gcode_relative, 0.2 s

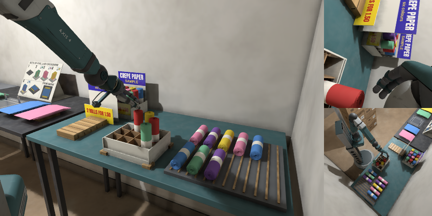R 382 -488 169, -13 -73 -67, 99 -17 0, 45, tips 15 17 124, 21 76 125, 4 77 126. Base. Camera -407 -233 432, 85 -41 -32, -43 -90 0

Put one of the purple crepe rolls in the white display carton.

G91 G1 X-1.9 Y-1.1 Z0.4 A0.5 B-0.4 C-0.8 S44.8
